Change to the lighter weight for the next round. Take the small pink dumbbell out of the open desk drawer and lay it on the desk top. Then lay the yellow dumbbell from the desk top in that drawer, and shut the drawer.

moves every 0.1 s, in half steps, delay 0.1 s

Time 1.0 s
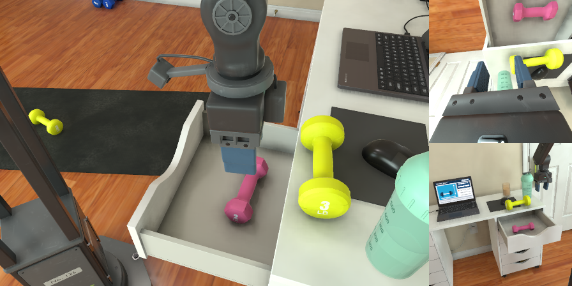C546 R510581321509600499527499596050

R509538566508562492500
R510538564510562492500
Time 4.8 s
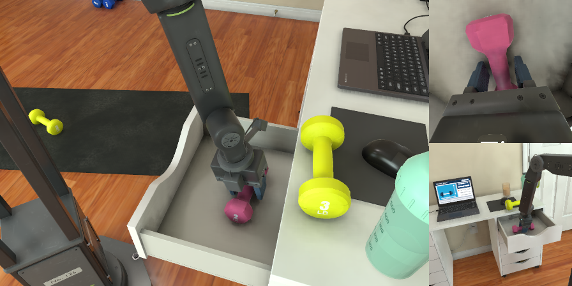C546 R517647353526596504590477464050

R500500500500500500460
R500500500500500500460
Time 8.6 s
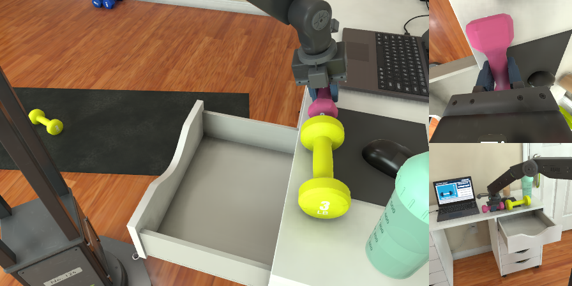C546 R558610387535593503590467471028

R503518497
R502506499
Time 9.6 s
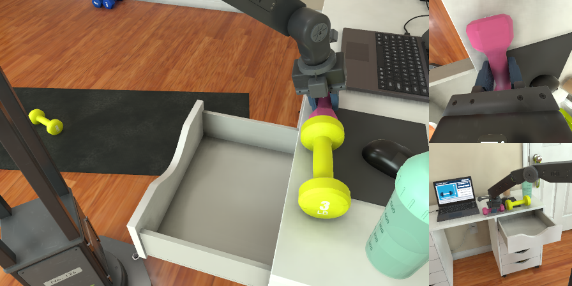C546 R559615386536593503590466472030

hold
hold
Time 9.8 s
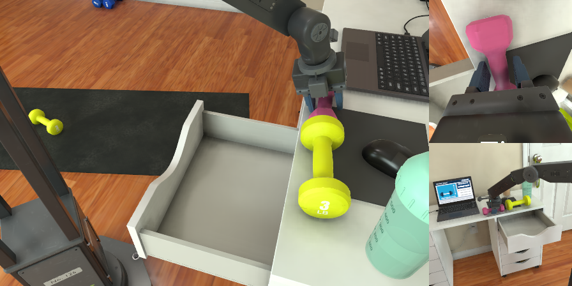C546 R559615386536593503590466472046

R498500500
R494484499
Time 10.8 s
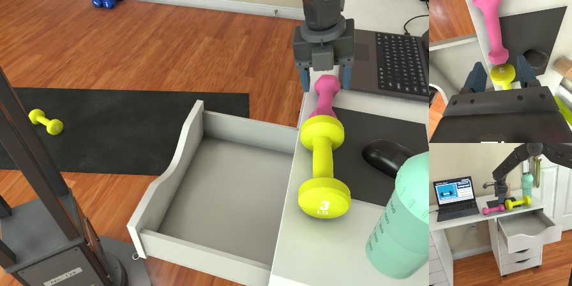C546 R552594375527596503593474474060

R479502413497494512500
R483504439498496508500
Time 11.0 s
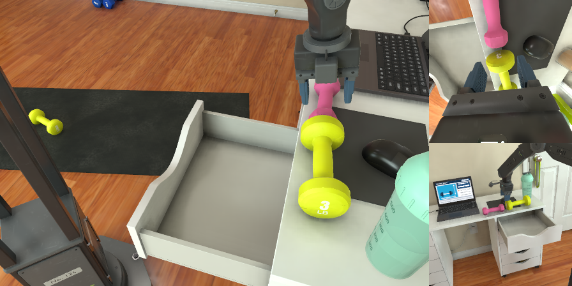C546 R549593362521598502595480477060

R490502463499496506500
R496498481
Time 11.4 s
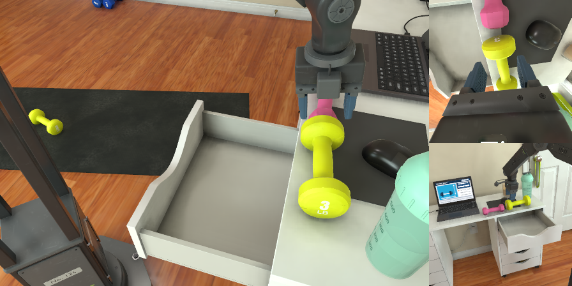C546 R547594355518598502596483480060

hold
R500500498
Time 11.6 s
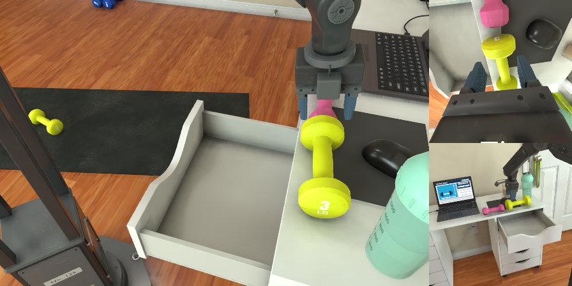C546 R547594355518598502596483480060

hold
hold
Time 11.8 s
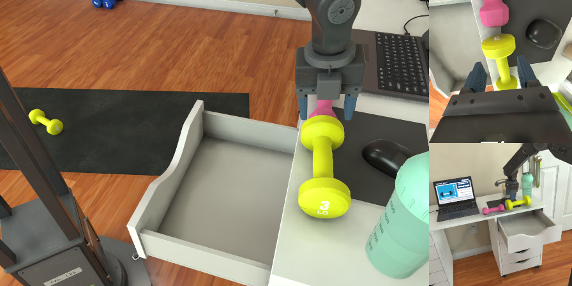C546 R547594355518598502596483480060

hold
R497506487
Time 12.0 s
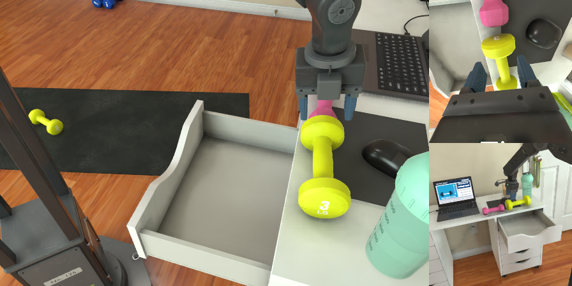C546 R547594354518598502596483480060

R496514472
R495526452498500500500
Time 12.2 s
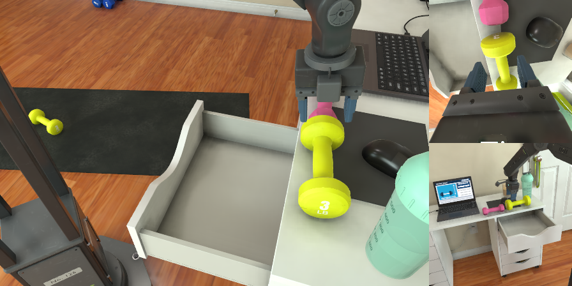C546 R546594353518598502596483480060

R493534441
R495546443498500501500
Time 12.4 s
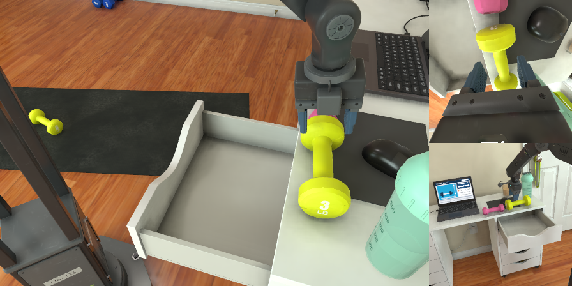C546 R546597347518598502596483480060

R498554454
R504556472
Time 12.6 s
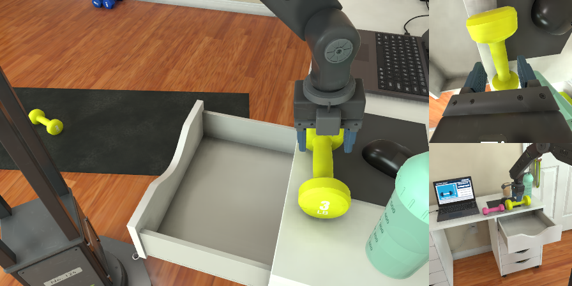C546 R545602342517599501597483480060

R507550489
R507542497
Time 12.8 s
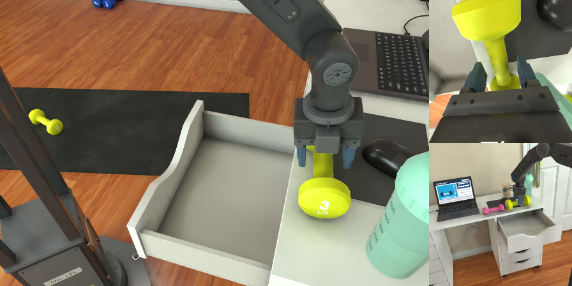C546 R546607340517599501597484480060

R506532499
hold
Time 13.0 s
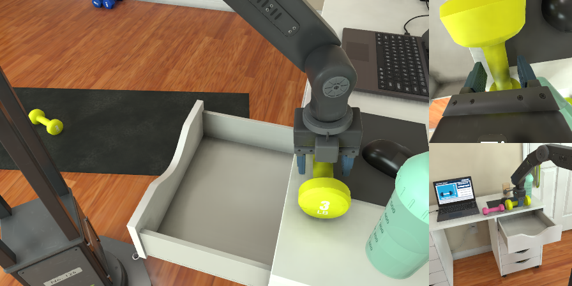C546 R547612339517599501597484480060

hold
R500500500
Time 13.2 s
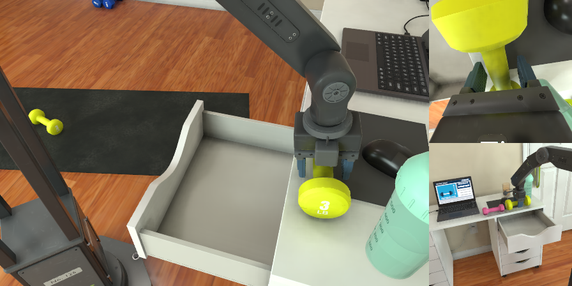C546 R547614339517599501597484480060

hold
hold
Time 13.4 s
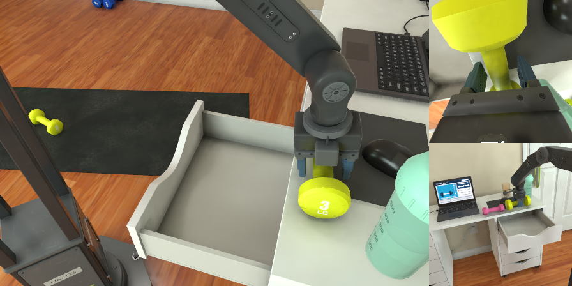C546 R547614339517599501597483480060

R500500500500502500460
R500500500500502500460
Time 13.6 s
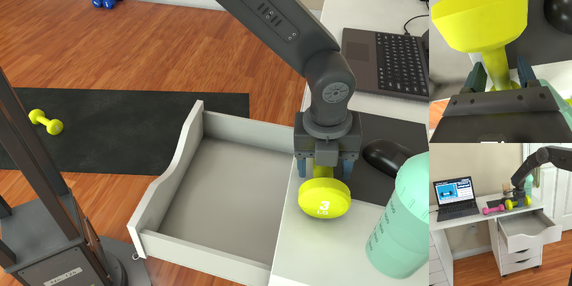C546 R547614339517599501596483480060

R500500500500500500460
hold
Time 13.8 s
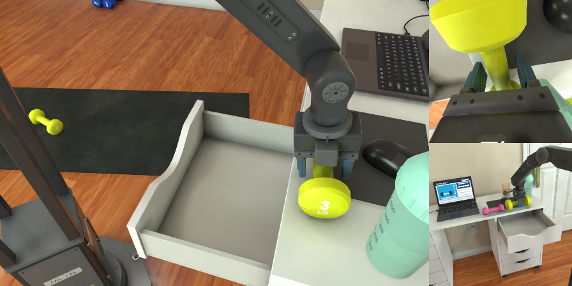C546 R547614339517599501596483479056

R500500500500500500460
R500500500500500500460
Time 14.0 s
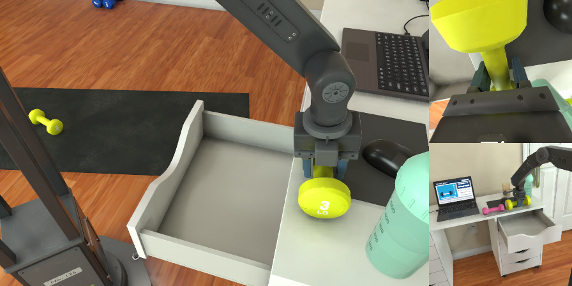C546 R547614339517599501596483479038

R500500500500500500466
hold
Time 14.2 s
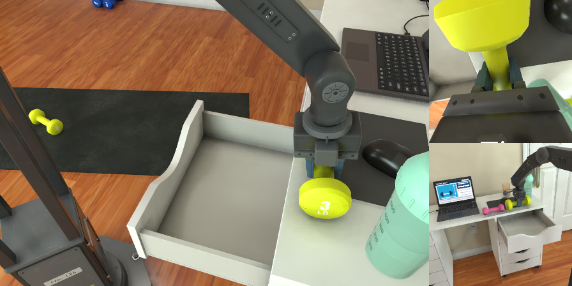C546 R547614339517599501596483480031

R498492501
R491476504
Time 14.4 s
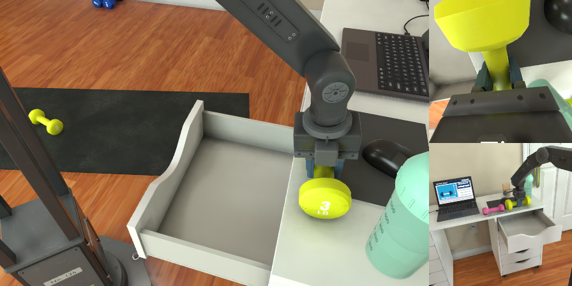C546 R547614339517599501596483480031

R488464506
R493452504
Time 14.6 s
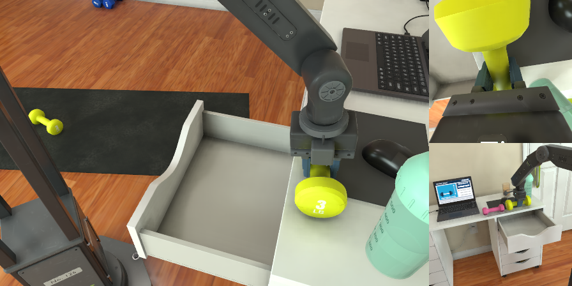C546 R545613340516599501597484479031

R495452503
hold
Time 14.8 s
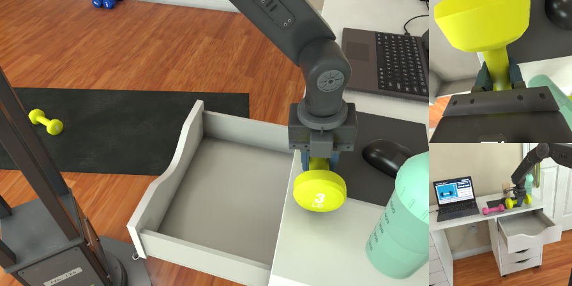C546 R544609340517599501596484479031

R502482500
hold
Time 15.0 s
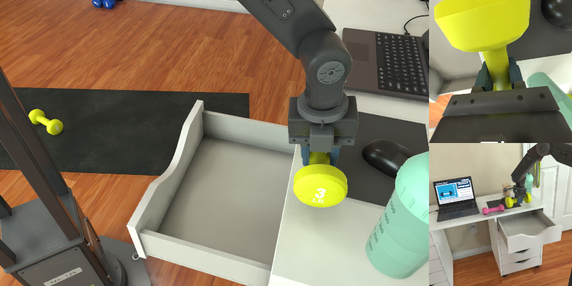C546 R544607340517599501596484479031

hold
hold
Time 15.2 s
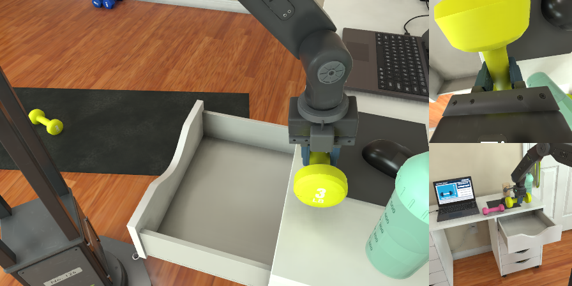C546 R544607340517599501596484479031

hold
hold
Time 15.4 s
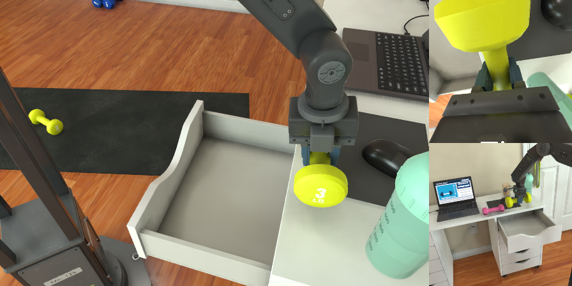C546 R544607340517599501596484479031

R502490500
hold
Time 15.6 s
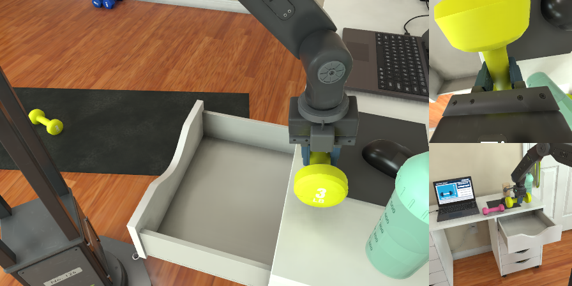C546 R544607340517599501596484479031

hold
hold
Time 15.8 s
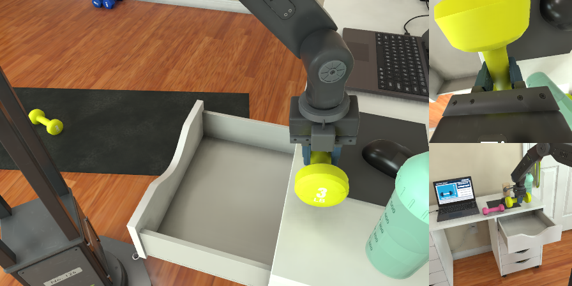C546 R544607340517599501596484479031

R483490504
R462490512501502502500
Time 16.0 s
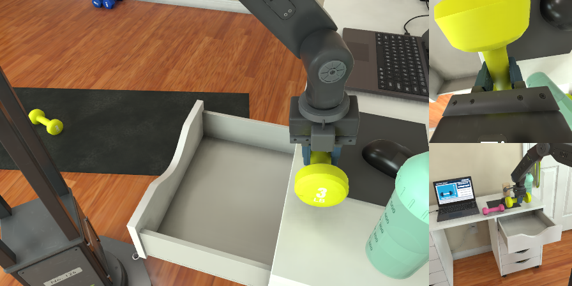C546 R544607340517599501596483479031

R438490520501506504500
R422490525501508504500
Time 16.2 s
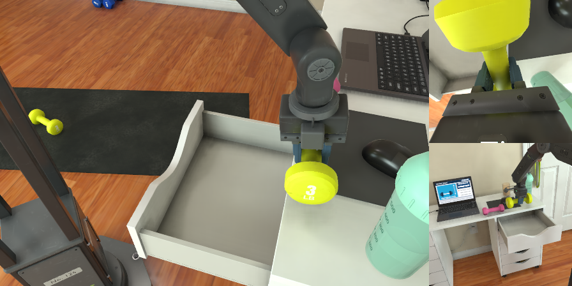C546 R539606342516599501596484478031

R407492528501508506500
R403500529502506509500
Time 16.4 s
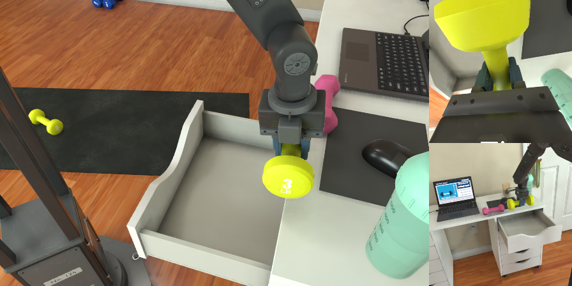C546 R530606345515599501596486475031

R411518529502506509500
R423536523501506506500
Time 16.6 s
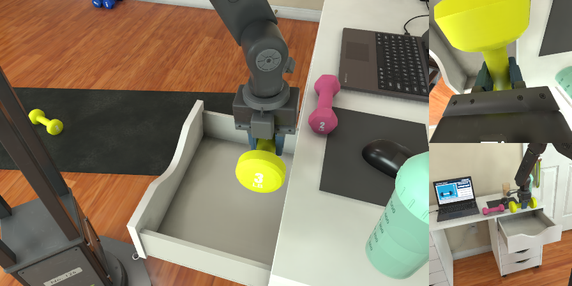C546 R520607348512599501596489473031

R443554517501504504500
R460566511
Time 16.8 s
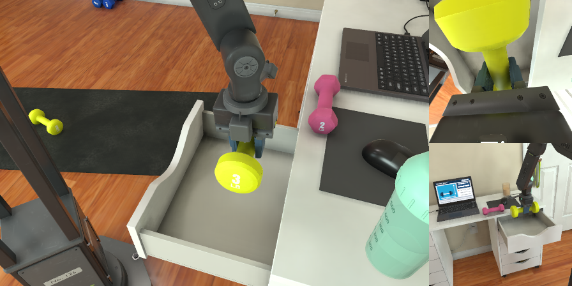C546 R513613350510599501595491471031

R478572507
R486572505
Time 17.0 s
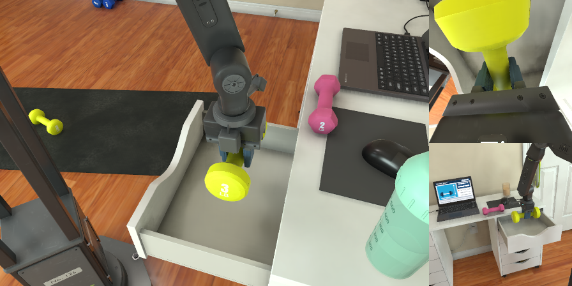C546 R510619351509600502595491470031

R491570502
R491566502
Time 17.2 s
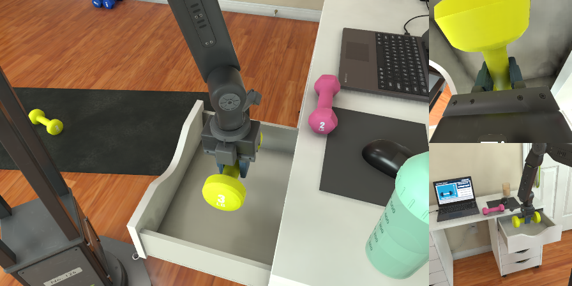C546 R509629352509600502595492470031

R493558503
R496546501
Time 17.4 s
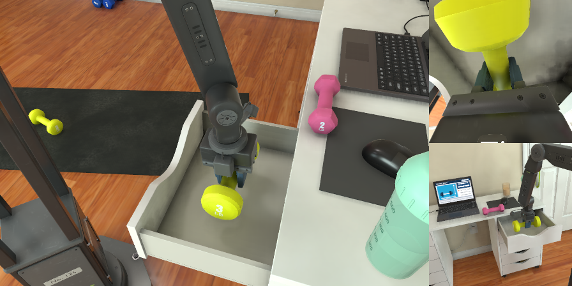C546 R508635352509600502595492470031

R496530499
R498516500
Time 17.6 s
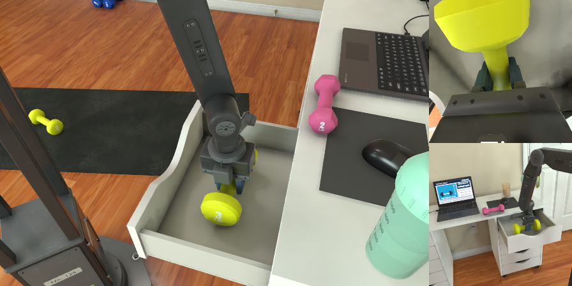C546 R507641352509600502595492470031

R502504500
hold
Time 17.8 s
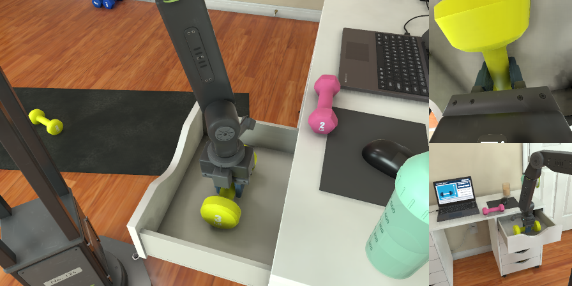C546 R507645352509600502595492470031

hold
hold
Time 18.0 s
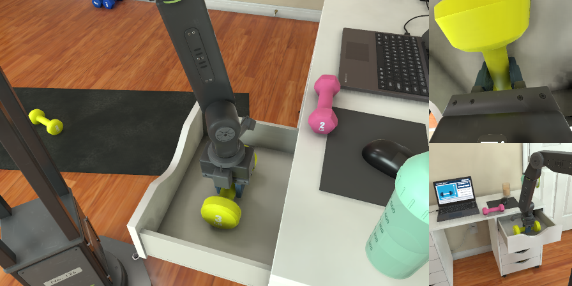C546 R507645352509600502595492471031

hold
R498496500
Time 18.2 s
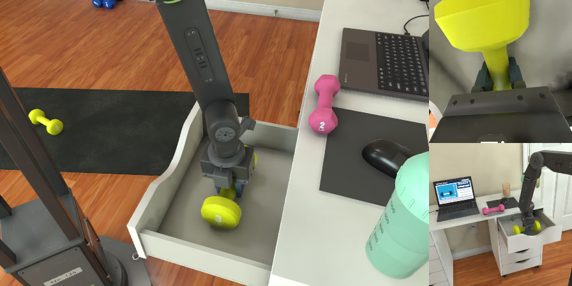C546 R507645352509600502595492471031

R498498500
hold
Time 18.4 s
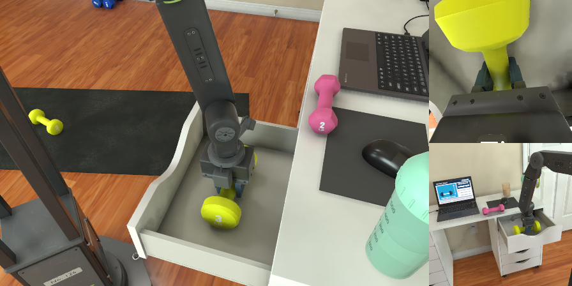C546 R507645352510600502595491471031

hold
R500492500
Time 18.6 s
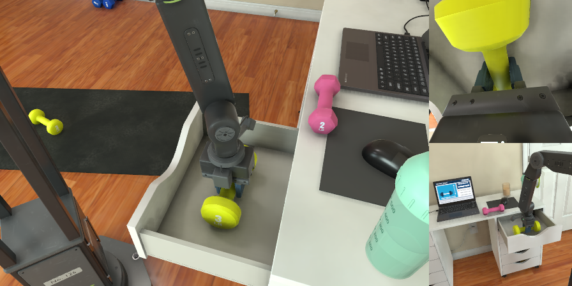C546 R507645352510600502595491471031

hold
hold
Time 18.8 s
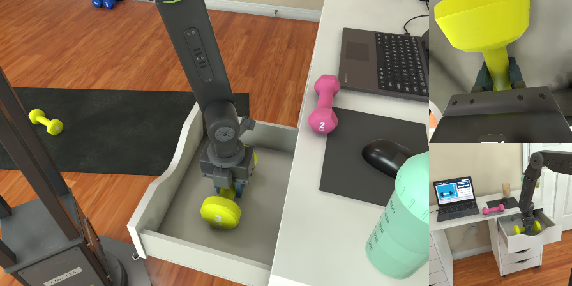C546 R507645352509600502595492470031

hold
R502500500500500498521
